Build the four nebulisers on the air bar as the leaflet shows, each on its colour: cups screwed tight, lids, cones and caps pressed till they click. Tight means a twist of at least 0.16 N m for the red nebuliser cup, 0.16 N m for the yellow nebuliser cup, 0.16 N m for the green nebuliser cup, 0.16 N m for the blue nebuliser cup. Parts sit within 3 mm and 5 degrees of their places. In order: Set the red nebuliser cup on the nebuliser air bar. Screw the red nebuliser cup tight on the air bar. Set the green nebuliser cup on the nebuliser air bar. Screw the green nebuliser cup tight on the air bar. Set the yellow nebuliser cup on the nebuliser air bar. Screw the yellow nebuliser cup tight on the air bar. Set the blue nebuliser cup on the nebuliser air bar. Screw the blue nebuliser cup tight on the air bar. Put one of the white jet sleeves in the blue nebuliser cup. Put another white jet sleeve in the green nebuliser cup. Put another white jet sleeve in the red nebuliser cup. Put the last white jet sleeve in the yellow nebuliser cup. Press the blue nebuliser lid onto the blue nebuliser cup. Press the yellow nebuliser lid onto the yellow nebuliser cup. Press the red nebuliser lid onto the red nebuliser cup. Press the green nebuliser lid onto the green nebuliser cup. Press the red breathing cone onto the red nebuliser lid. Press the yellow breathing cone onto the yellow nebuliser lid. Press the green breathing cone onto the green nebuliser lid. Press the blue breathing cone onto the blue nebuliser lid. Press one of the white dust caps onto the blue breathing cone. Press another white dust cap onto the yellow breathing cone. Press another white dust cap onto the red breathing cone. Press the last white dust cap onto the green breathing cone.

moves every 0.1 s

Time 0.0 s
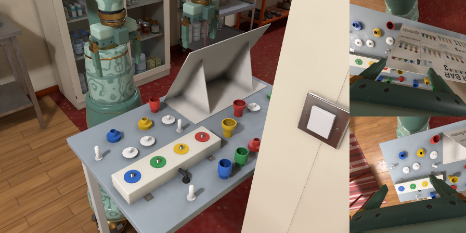C537 R461599439500600501577500564110e405540484 L519599487499600500577500564110e486540551

hold
R499494500 L500498500
R499486500e500500502 L500496500
R496477500e497501500 L500494500
R491469499e496501501 L499492501
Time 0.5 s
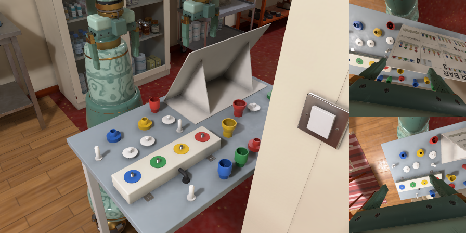C537 R460591439500600500577500564110e405540484 L520597487499600500577500564110e485540551

R483466497e496501505 L499490501
R474467495e494502506 L499489500e500500500
R466472493e490503505 L500488500e503500501
R461478491e489503506 L500488500e503500501
R462483492e492502507 L500489500e501500499
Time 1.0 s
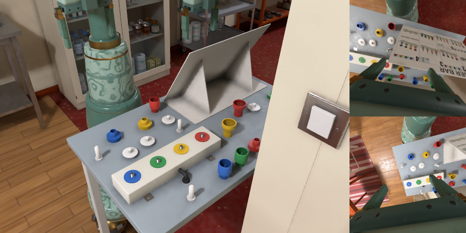C537 R444576435501600500577499564110e400541487 L519591487500600500577500564110e485540551

R467487493e493502505 L500491500
R475491495e496501504 L500493500
R483494496e500500503 L499495500e502500500
R491497498 Le504500502
hold
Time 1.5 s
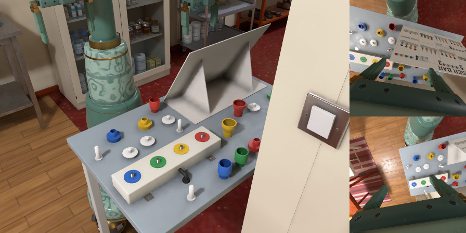C537 R434572433500600500577499564110e398542490 L519588487500600500577500564110e486540551

hold
hold
hold
Le504500502
Le509500504
hold
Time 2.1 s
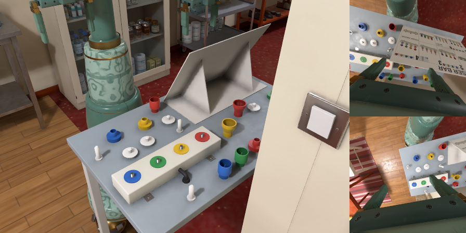C537 R434572433500600501577500564110e398542490 L519588487500600500577500564110e488540552

hold
hold
hold
Re496501497
Re489501492
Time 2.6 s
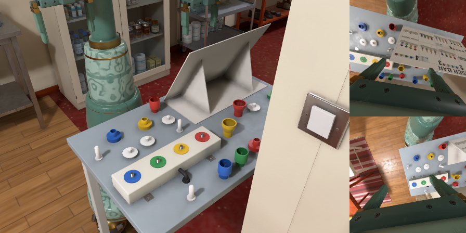C537 R434572433500600500577500564110e397542489 L519588487500600500577500564110e488540552

Re486501490
hold
hold
hold
hold
